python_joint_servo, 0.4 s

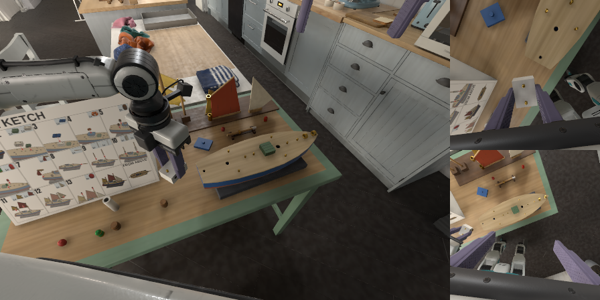R joints 123 16 -89 57 -67 115 -133, 501 -121 474, 0 0 -100, 0 -100 0, 128. L joints 90 50 -92 118 89 -88 47, 392 193 164, 0 0 -100, -38 -92 0, 43. Torso joints 409. Base. Head 9 51. Camera 145 13 572, 62 10 -77, 16 -99 0
right.servo_j([2.146, 0.272, -1.548, 1.000, -1.173, 2.006, -2.319])
right.gripper.move(0.128)
left.servo_j([1.576, 0.864, -1.613, 2.068, 1.557, -1.541, 0.812])
left.gripper.move(0.043)
torso.move(0.409)
base.move(0.000, 0.000, 0.000)
head.move(0.164, 0.885)

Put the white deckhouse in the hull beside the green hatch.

right.servo_j([2.146, 0.273, -1.548, 1.000, -1.173, 2.006, -2.319])
left.servo_j([1.584, 0.613, -1.618, 1.847, 1.571, -1.526, 0.578])
left.gripper.move(0.039)
